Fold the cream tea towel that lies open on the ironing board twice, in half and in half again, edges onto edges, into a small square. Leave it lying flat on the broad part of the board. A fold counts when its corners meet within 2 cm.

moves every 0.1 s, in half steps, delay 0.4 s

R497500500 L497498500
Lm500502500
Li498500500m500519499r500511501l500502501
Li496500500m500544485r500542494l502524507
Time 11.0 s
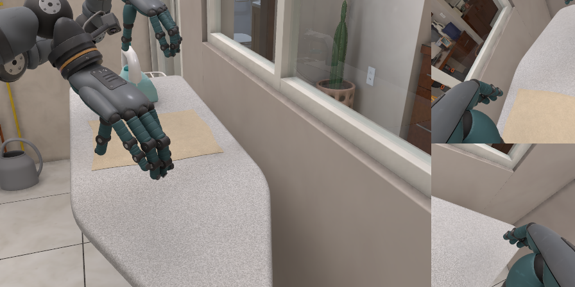C525 R466570390500600500588500453096t515488623i521606624m504606625r487607622l472604602e392540362 L460553486500600500412500547096t515512623i521394624m504394625r487393622l472396602e414551538

Li495500500m501556462r502564467l506554496
Li496500500m502543456r503553448l507562468
Lm502520467r502525452l504540454
R496498498 Lm501505486l502514464
L496500498m501501493
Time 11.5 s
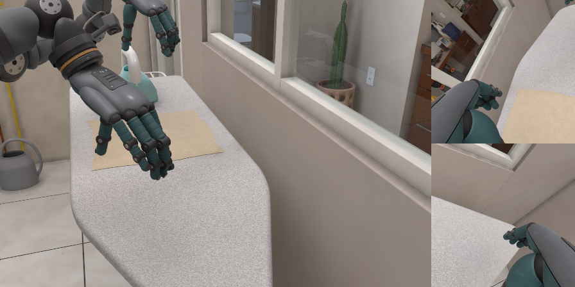C525 R467570391500600500588500453096t515488623i521606624m504606625r487607622l472604602e392540362 L460553486500600500412500547087t515512623i518395624m504426619r487420621l473409608e414550538

Lm500500495r500500498l501500497
Rm500498500 Lr500500499l501500498
Ri498500500m500481499r500489501l500498501 Ll501500498
Ri496500500m500456485r500458494l502476507
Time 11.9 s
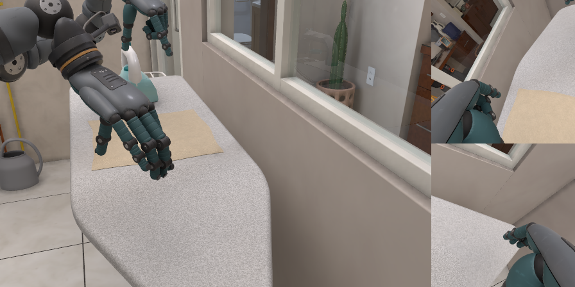C525 R466570390500600500588500453096t515488623i521606624m504606625r487607622l472604602e392540362 L460553486500600500412500547072t515512623i515395624m506457579r490460568l478462565e414550538

Ri495500500m502444462r502436467l506446496 Ll500500498
Ri496500500m502457456r503447447l507438468
Rm502480467r502475452l504460454
Ll500499499
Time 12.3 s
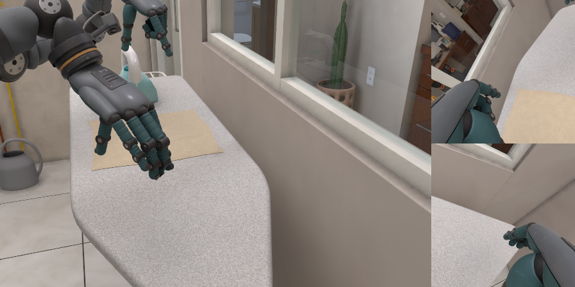C525 R466570390500600500588500453096t515488623i520606624m504595625r487601622l472603603e392540362 L460553486500600500412500547072t515512623i515395624m506457574r490460566l479462562e414551538

Rm500498493l501500485
Ri500497501m500500495r500500497l501500494 Li500503501
Rt500506501i500489501l501500496 L503502500500504500500t500494501i500511501
Rt500511501i500484501 L512506506500512500500t500489501i500516501
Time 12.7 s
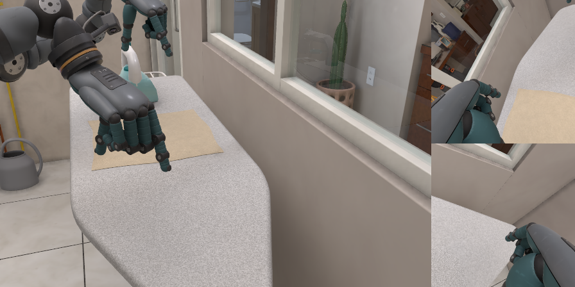C525 R466570390500600500588500453072t515488623i516605624m506544580r490540571l478538570e392540362 L460553486500600500412500547072t515512623i515395624m506457574r490460566l479462561e414551538

Rt500512501i500486500 L523510510500522500500t500488501i500514500
Rt500513500i500488500 L532514511500530500500t500487500i500512500
Rt500513500i500487500 L534516511500534500500t500487500i500513500
Rt500513500i500493500 L536518512500534500500t500487500i500507500
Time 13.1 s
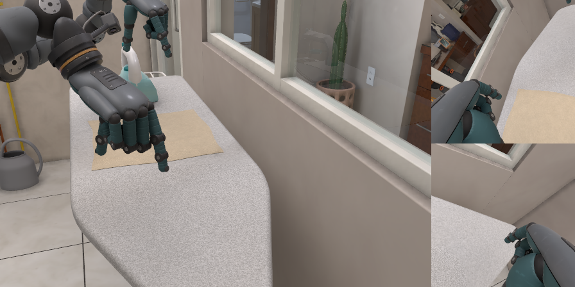C525 R466570390500600500588500453065t515491624i515598625m506543574r490540566l479539560e392540362 L461553486500600500413500549065t515509624i515402625m506457574r490460566l478461560e414551538

Rt500512500i500495500 L533518512500534497500t500488500i500505500
Rt500504500i500496500 L533520512500534497500t500496500i500504500
Rt501515498i501482497m500500498r500501498l500500498 L532522511499534498500t501485498i501518497m500500498r500500498l501500498
Rt500501500i500498500m501500500r500500501l501500500 L529526510500534500500t500499500i500502500m500500501r501500500l501500500
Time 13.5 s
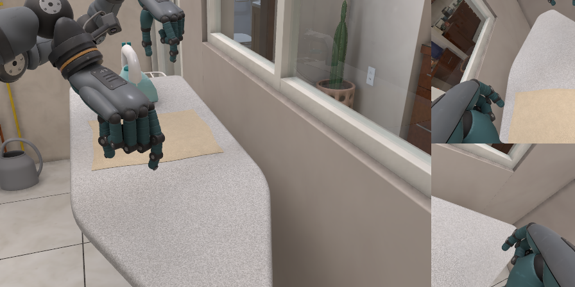C525 R466570390500600500588500453040t515507624i515581625m506543574r490540566l479539560e392540362 L468557489499600500427499568040t515493624i515419625m506457574r490460566l478461560e414552538

Rt500509499i500492499r501500500l500500499 L530538512502530499500t500491499i500508499m500500499r500500499l500500499
Rt499496501i499508502m500500501r500500501l500500501 L536556512500526497500t499504501i499492502m500500501r500500501l500500501
L533574512499522498500
L526586510500518500500
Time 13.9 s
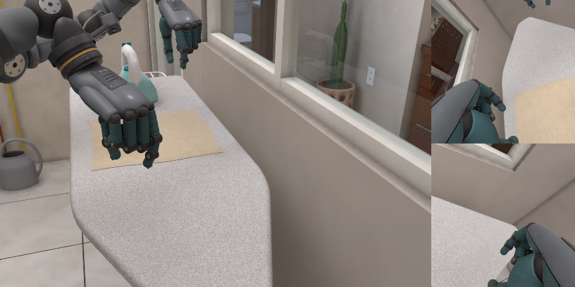C525 R466570390500600500588500453022t516519624i516570624m506543573r490540565l479539559e392540362 L476562491499600500447500585022t516481624i516430624m506457573r490460565l479461559e416549537

Rt500498500 L519582508502514499500i500498500
L512568506500510497500
L508550504500508497500
L504534502500506500500
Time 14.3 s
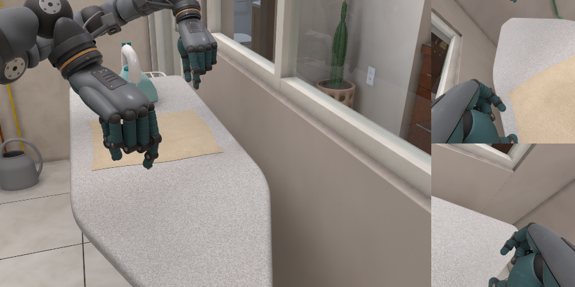C525 R466570390500600500588500453026t515518624i515575626m506543574r490540566l478539560e392540362 L484576494499600500464500593026t515482624i515425626m506457574r490460566l479461560e418546535

L500518500500504500500
L497506500
hold
hold
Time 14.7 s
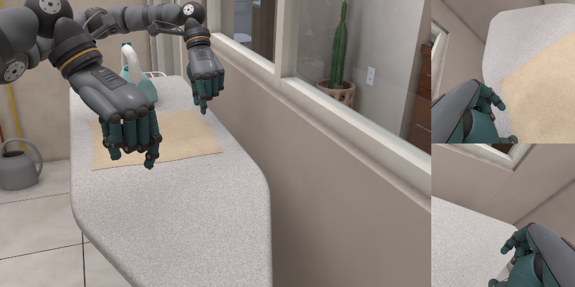C525 R466570390500600500588500453028t515517624i515576626m506543574r490540566l478539560e392540362 L488590496500600500471500596028t515483625i515424626m506457574r490460566l479461560e420547534

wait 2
R494500499 L493498498
L492496496
R494498499
L494498499
hold
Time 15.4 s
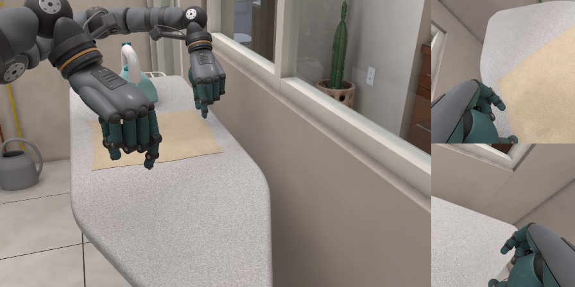C525 R466570390500600500588500453028t515517624i515576626m506543574r490540566l478539560e392540362 L488592496500600500472500596028t515483625i515424626m506457574r490460566l479461560e421546533

hold
hold
R497500503502500499500
R495504509506498501500
R493506521510496502500
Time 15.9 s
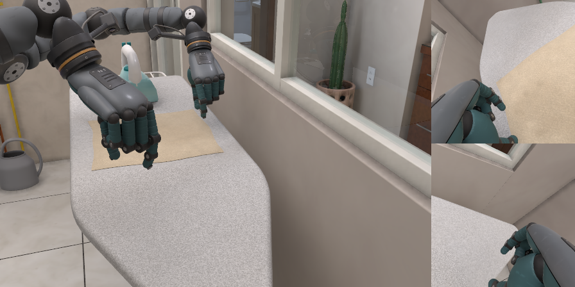C525 R466570390500600500588500453028t515517624i515576626m506543574r490540566l478539560e392540362 L488592495500600500472500596028t515483625i515424626m506457574r490460566l479461560e420547534

R493508529512494503500e501496504
R490510539515494503500e502494506
R488510548519494505500e502500506
R484512559525492506500e506502508
R480512568529490507500e505504506
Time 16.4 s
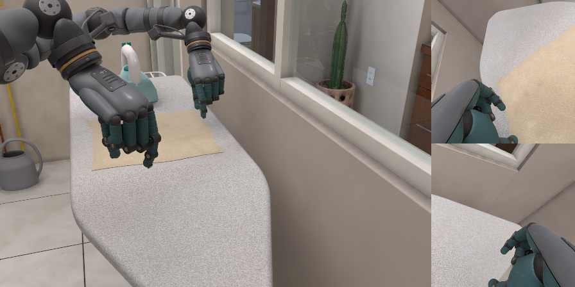C525 R466571393499600504589503455028t515517624i515576626m506543574r490540566l478539560e392541362 L488592495500600500472500596028t515483625i515424626m506457574r490460566l479461560e420547534

R474512573532490511500e506502508
R469510579537492514500e503498507
R464504586541494516500e505500509
R457498591543496519500e509506511
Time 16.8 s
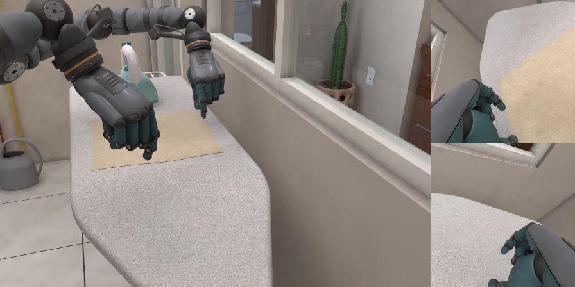C525 R463574406494598521591514462028t515517624i515576626m506543574r490540566l478539560e392540363 L488592495500600500472500596028t515483625i515424626m506457574r490460566l479461560e420547534

R451494593544496523500e509504511
R447488594547498526500e506500511
R446480592549502530500e506500511
R445470591550504534500e506500511
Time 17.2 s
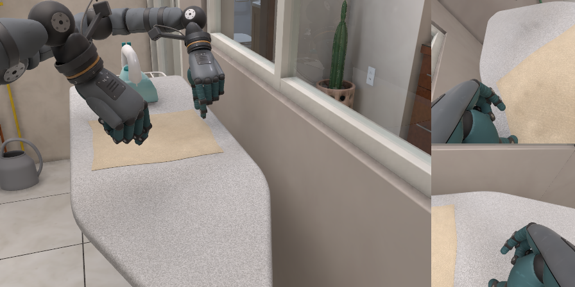C525 R455575426481586547590534474028t515517624i515576626m506543574r490540566l478539560e393539364 L488592495500600500472500596028t515483625i515424626m506457574r490460566l479461560e420547534

R444462586551506541500e506500511
R449456580550510547500e506504511
R454450573550514550500e506502511
R459446567548516554500e506502511
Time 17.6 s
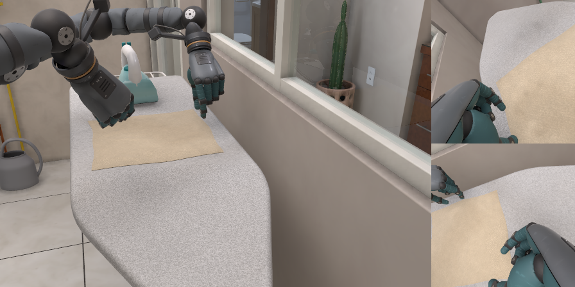C525 R444571448465557574580559491028t515517624i515576626m506543574r490540566l478539560e393539365 L488592495500600500472500596028t515483625i515424626m506457574r490460566l479461560e420547534

R467444558545518559500e507502512
R480446549541522564500e508508509
R491452540539524568500e508508509
R502460534536524571500e506504511
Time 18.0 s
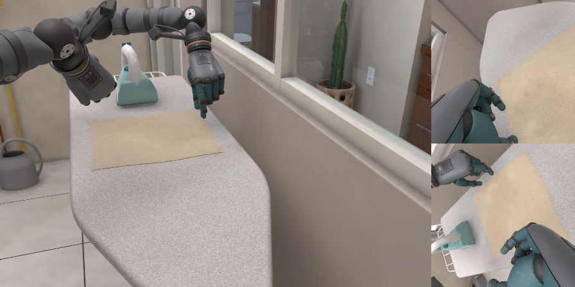C525 R433559467461511591553584513028t515517624i515576626m506543574r490540566l478539560e394539367 L488592495500600500472500596028t515483625i515424626m506457574r490460566l479461560e420547534

R511470527532526575500e506500513
R519480521529528577500e506502511
R527492517524530578500e507504512
R536504512521532578500e507506512
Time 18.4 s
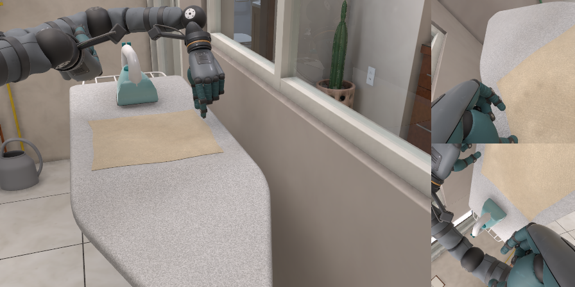C525 R431546478483466593511593536028t515517624i515576626m506543574r490540566l478539560e395539369 L488592495500600500472500596028t515483625i515424626m506457574r490460566l479461560e420547533

R542512507519534577500e507504515
R545520505517536579500e508506517
R545528502514540578500e510504522
R541538500511540578500
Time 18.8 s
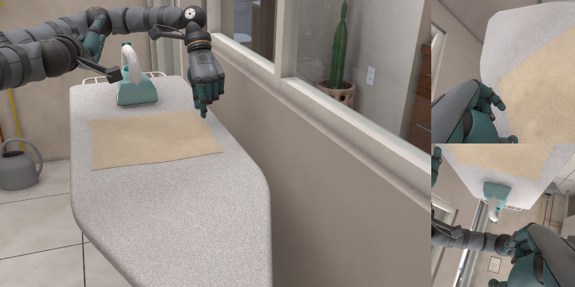C525 R439542482530452583470577556028t515517624i515576626m506543574r490540566l478539560e396539371 L488592495500600500472500596028t515483625i515424626m506457574r490460566l479461560e420547533

R530550499509538575500
R516558497505536573500e510512522
R499562496500532574500e510512522
R485566497498528571500e509508524
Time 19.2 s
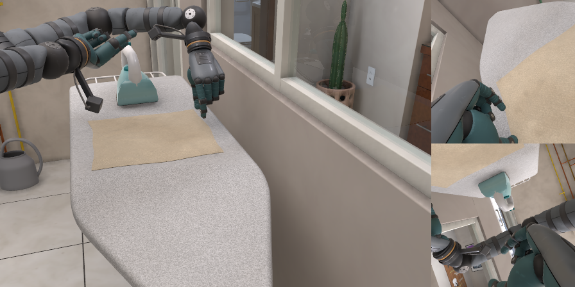C525 R451549483575476562451544575028t515517624i515576626m506543574r490540566l478539560e398540375 L488592495500600500472500596028t515483625i515424626m506457574r490460566l479461560e420547533

R470564498494524566500e506504521
R459560497493520562500e506504521
R452554498492516557500e506504521
R446550497490512554500e506506521
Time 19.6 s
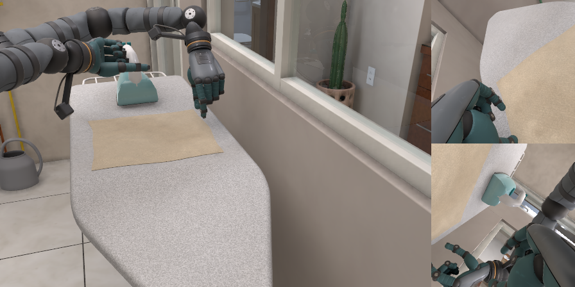C525 R455564481589524540456515589028t515517624i515576626m506543574r490540566l478539560e400543379 L488592495500600500472500596028t515483625i515424626m506457574r490460566l479461560e420547533

R443542497488510548500e505510516
R445532495490508542500e505508516
R448524496492506537500
R453520496491504533500
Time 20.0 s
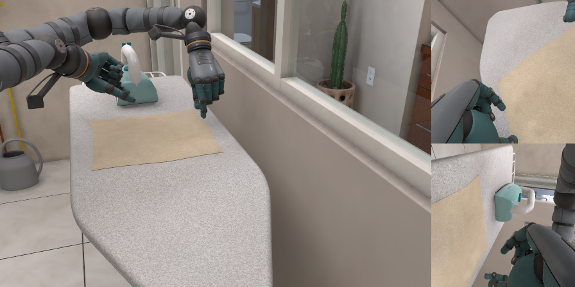C525 R446579481572565525466502594028t515517624i515576626m506543574r490540566l478539560e401543383 L488592495500600500472500596028t515483625i515424626m506457574r490460566l479461560e420547534

R459516497491502528500
R466510496493502521500
R475506497496502514500
R483504498498500507500
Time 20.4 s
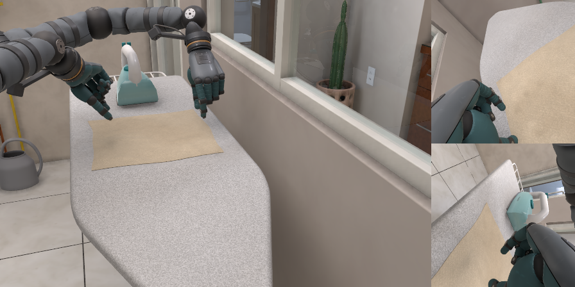C525 R433587479549586515471499596028t515517624i515576626m506543574r490540566l478539560e402545385 L488592495500600500472500596028t515483625i515424626m506457574r490460566l479461560e421547534

hold
hold
hold
hold
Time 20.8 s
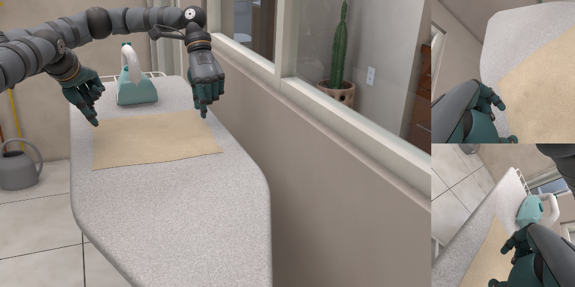C525 R427589479537592511472500596028t515517624i515576626m506543574r490540566l478539560e403545387 L488592495500600500472500596028t515483625i515424626m506457574r490460566l479461560e421547534

R499510498 L498508501
R502524499497500500500 L503518503
R503538500 L505530503
R503546500 L504536502502498499500
R500538500 L501532502
R497528500 L497522500
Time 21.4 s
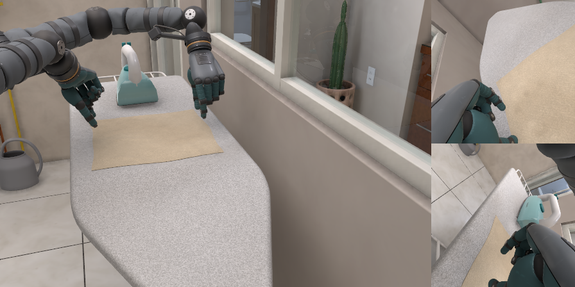C525 R426590479536593511472500596028t515517624i515576626m506543574r490540566l478539560e403546387 L488592496500600500472500596028t515483625i515424626m506457574r490460566l479461560e421547533

R496520498 L494514499
R496512498 L494508499
hold
hold
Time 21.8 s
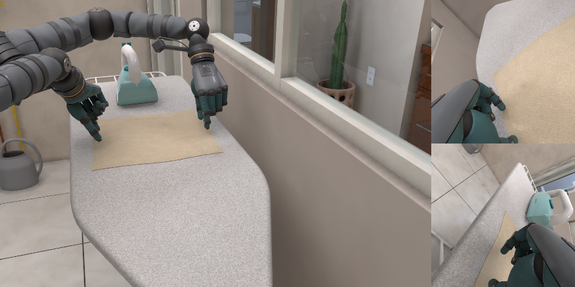C525 R428599479536593510472501596028t515517624i515576626m506543574r490540566l478539560e403550388 L490600496500600501472499596028t515483625i515424626m506457574r490460566l479461560e422547533

R499504498t500503500i500496500 L494504499t501496500i500503500
Rt500506500i500494500 Lt501494500i500505500
R499504498i500494500 Lt500494500
Rt500505500i500493499 L496504501t500495500i500505500
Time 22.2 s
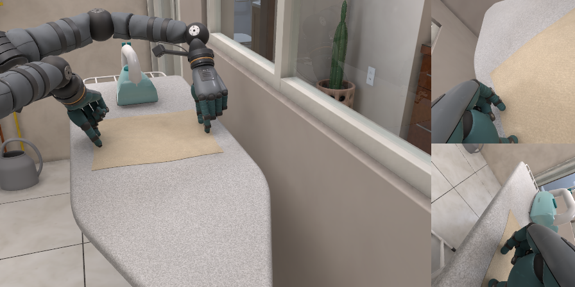C525 R428602479536593510472501596028t515517624i515576626m506543574r490540566l478539560e403552388 L490602496500600501472500596028t515483625i515424625m506457574r490460566l479461560e422548533

Rt500504500i501492499 Lt500495500i500506500
Rt500504500 Lt500495500i500506500
R499504498t500504500i500495500 Lt500495500i500507500
Rt500504500i500495500 L497504503501500502500t500495500i501508500
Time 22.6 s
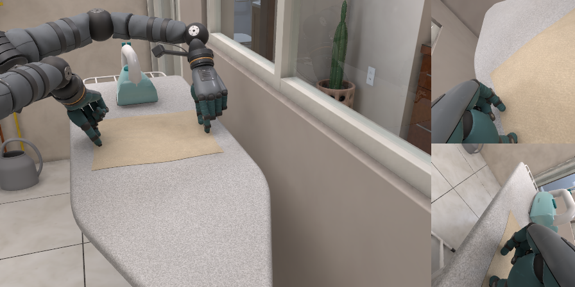C525 R427602479536593510472500596021t515522624i514574626m506543574r490540566l478539560e403552388 L490602496501600500472500596023t515479625i515425626m506457574r490460566l479461560e422548533

Rt500504500 Lt500495499i501509499
Rt501505500i501494500 L494506502t500495500i501510499
Rt501505500i501493500 L494506502t500495500i501510499
Rt501504500
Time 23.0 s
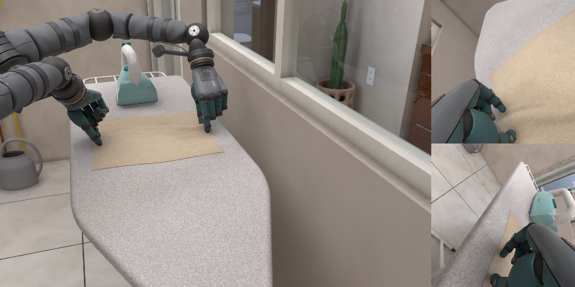C525 R427602479536593510472500596015t514526624i515569625m506543574r490540566l478539560e403552388 L490602496501600500472500596017t515474625i514428626m506457574r490460566l479461560e422548533

Rt500504500i501492499 Lt500495500i501508500
Rt500504500i501491499 Lt500495499i501508499
Rt500504500i501491499 Lt500494499i500504499
Rt500504500i501492499 Lt500495500
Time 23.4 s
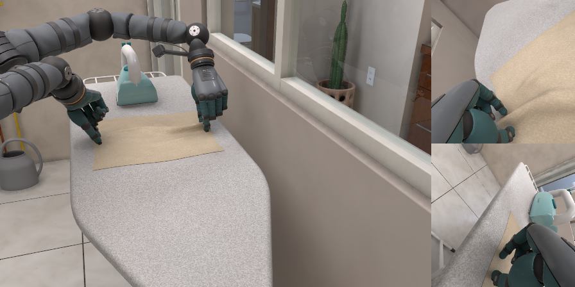C525 R427602479536593511472500596009t515531624i515566626m506543574r490540566l478539560e403552388 L490602496500600500472500596008t515469625i515434626m506457574r490460566l479461560e422547532

Rt500504500i501491499
Rt500504500i501492499 Lt500497500
Rt500505500i501492499 Lt500495500i500501500
Rt500505500i502491498 L496504501t500494500
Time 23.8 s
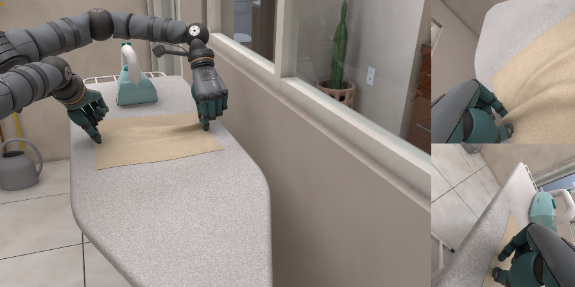C525 R427602479536593511472500596002t515535624i515561626m506543574r490540566l478539560e403552388 L490602496500600500472500596001t515463624i515439626m506457574r490460566l479461560e422547532

R499498493t500505500i502491498 L496496501
R499486496497500503500t499505500i501492498 L496486501t500494499
R499472498498500504500t500506499 L496472498t500496498i501505499
R496462501498500504500t500506498i500494498 L496462498t501491496i502511497m500500498r500500498l500500498
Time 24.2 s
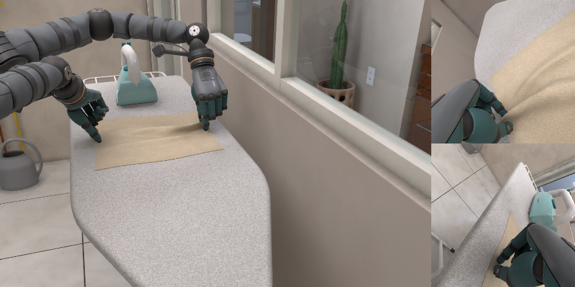C525 R427602479536593511472500596000t515540625i516556627m506543574r490540566l478539560e403552388 L490602496500600500472500596000t515460625i515439626m506457574r490460566l479461560e422547532

R494466499498500504500t501513495i502487496m500500498r500500498l501500498 L494464499t501486494i503517494m500500497r500500497l501500497
R497474500498500504500t502519492i504481492m500500497r500500497l501500497 L494472499t502484493i503517493m500500497
R499480498t501513495i502486495m500500497e500486510 L496480498t501484493m500500497r500500497l501499497
R497486500500500503500t502513495m500500497r500500497l501500497 L496486498m500500497r500500497
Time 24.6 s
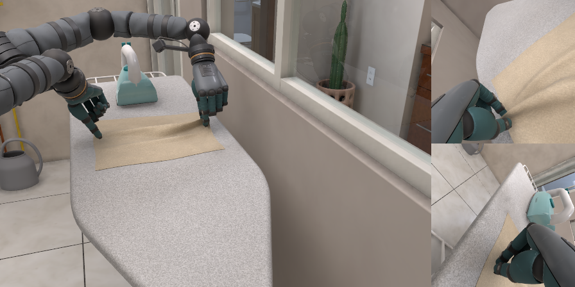C525 R428598479534594509472501596000t515542626i516553626m506543574r490540566l478539560e403551388 L490598496500600501472499596000t515455624i516440626m506457574r490460566l479461560e422547533

Rt501507497i501491497m500500497r500500497 L494492499m500500497l501500498
Rt501503498i501497499m500500497l500500498 Li502516494m500500497r500500497l500500498
Rt501503498i501498499m500500499r500501499l500501499 Lm500500497l500500498
Rm500500501r500501501l500501501 Lm500500497r500499497l500500498
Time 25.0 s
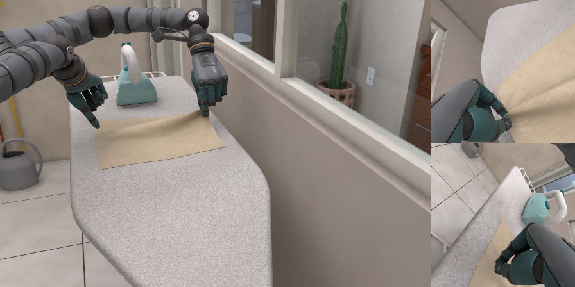C525 R428593479531595508472501596000t514543625i516552626m506543571r490540563l479539557e403548389 L490593496500600501472499596000t516456624i516442625m506456570r490460563l479460556e422546532

Rt500503499i501500500m500500503r500501502l500500502 Lm500500497r500499497l500499498
Ri500501500m500500503r500500503l500499503 Lm500500497l500499498
Rm500500503r500500503 Lm500499498r500499498
Rm500500502 Lm500499498l500499499
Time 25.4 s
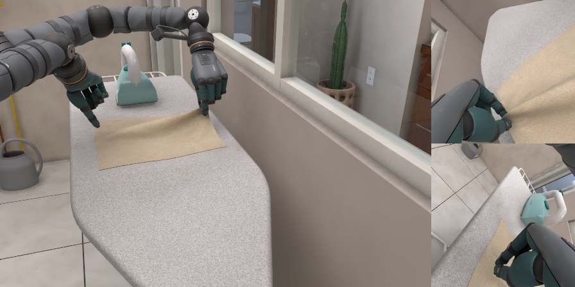C525 R428592479531595508472501596000t515540625i517550625m506543568r490540560l479540555e403547389 L490592496500600501472499596000t516456624i516442625m506456567r490460559l479460554e422545532

Rm500500502l500500501 Lr499499499
Rr500500501 Lr499498499
hold
Rt500503499
Ri500502500
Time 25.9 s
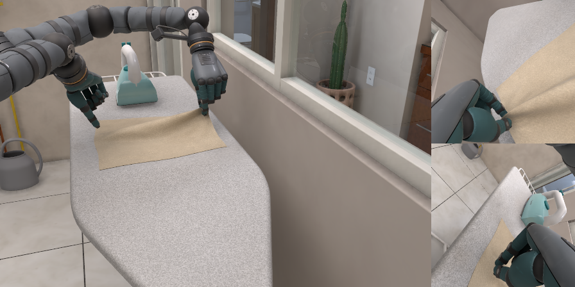C525 R428592479531595508472501596000t514539625i517550625m506543572r490541564l478539558e403547389 L490592496500600501472499596000t516456624i516442625m506455563r490458556l478459551e422545532

hold
Rt500504499
Ri500501500
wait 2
Rt500503499i500502501
hold
Rt500504499i500501500
Rt501506498i501497499m500500499r500500499l501500499
R499502498t500501499i500502500l501500500
R502508499498500504500t500487500i498518502m500500501r500499500
R503512500498500507500t500474500i498530501r500500502l500500501
R503512500498500507500t500473500i497531500l500500501
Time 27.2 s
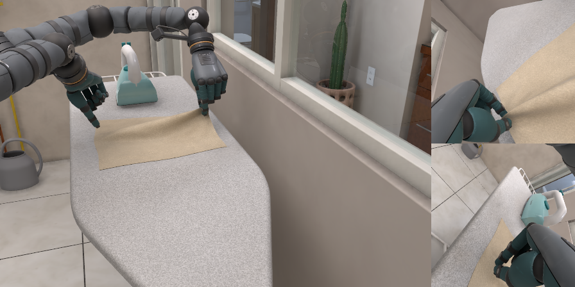C525 R428592479531595508472501596000t514539624i518552626m506543573r490541565l478539558e403547389 L490592496500600501472499596000t516456624i516442625m506455563r490457556l478458551e422545532

R503510500499500506500l500500501
R502506499500500503500
R499504498t501498500i500502499
hold
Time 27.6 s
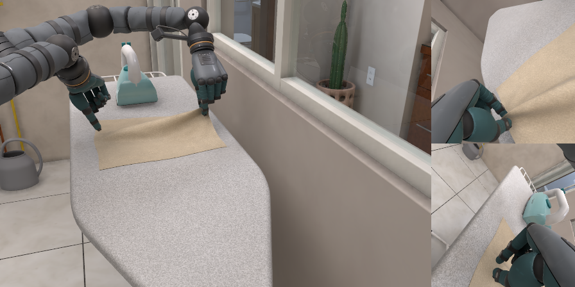C525 R428594479528596507472501596009t514529625i517563628m506543573r490540565l479539558e403549390 L490592496500600501472499596000t516456624i516442625m506455563r490457556l478458551e422545532

R497500500500500500500
Rt500501500
hold
Ri500499500
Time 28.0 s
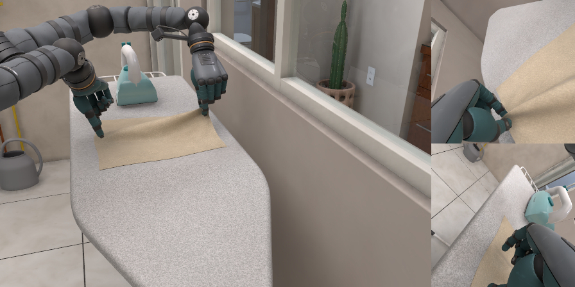C525 R429596479525597507472501596037t514511624i515583626m506543574r490541566l479539559e404550391 L490592496500600501472499596000t516456624i516442625m506455563r490457556l478458551e422545532

hold
R496506498
R494518499
R494524499
R496524498
R497520497
R497514500
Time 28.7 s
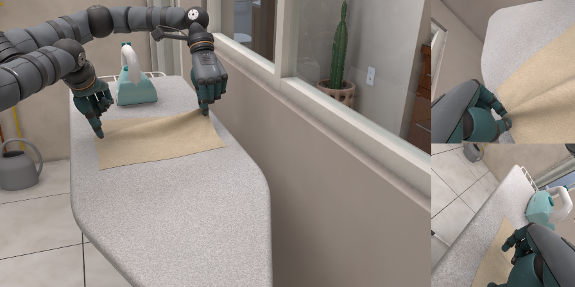C525 R429597479525597506472501596036t515512624i515582625m506543574r490541566l479539559e404551392 L490592496500600501472499596000t516456624i516442625m506455563r490457556l478458551e422545532

R497508500
hold
hold
Rt500501500i500499500
